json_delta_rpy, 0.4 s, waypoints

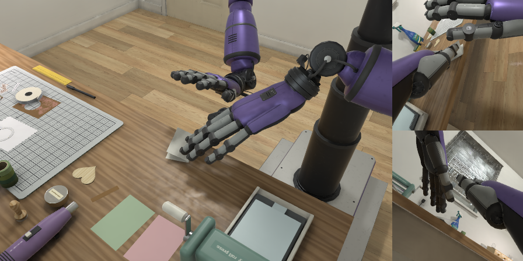R 433 -352 756, 92 0 -39, 39 0 92, 51, tips 98 182 130, 47 251 169, 7 268 179, -30 253 170, -70 215 149. L 450 -168 751, 13 5 -99, -66 75 -5, 51, tips 97 -182 130, 47 -250 171, 8 -268 179, -31 -254 170, -69 -212 153. Camera 1086 92 1438, -61 -43 -67, -58 82 1

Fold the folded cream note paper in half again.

{"right": {"position": {"x": 2.7, "y": -0.6, "z": -2.0}, "rotation": {"roll": 0.1, "pitch": -1.1, "yaw": 0.0}, "grip": 0.30, "thumb": {"thumb_x": -0.6, "thumb_y": -0.3, "thumb_z": 0.1}, "index": {"index_x": 0.0, "index_y": -0.4, "index_z": 0.4}, "middle": {"middle_x": -0.1, "middle_y": -0.6, "middle_z": 0.6}, "ring": {"ring_x": -0.3, "ring_y": -0.7, "ring_z": 0.7}, "little": {"little_x": 0.0, "little_y": 0.1, "little_z": -0.1}}, "left": {"position": {"x": -5.0, "y": -3.6, "z": 0.0}, "rotation": {"roll": -0.1, "pitch": -0.1, "yaw": 1.0}, "thumb": {"thumb_x": -0.2, "thumb_y": 0.0, "thumb_z": 0.0}, "index": {"index_x": 0.5, "index_y": -3.2, "index_z": -4.3}, "middle": {"middle_x": 0.0, "middle_y": 0.8, "middle_z": 0.8}, "ring": {"ring_x": -0.2, "ring_y": 0.4, "ring_z": 0.1}, "little": {"little_x": -0.5, "little_y": -3.1, "little_z": -3.9}}}
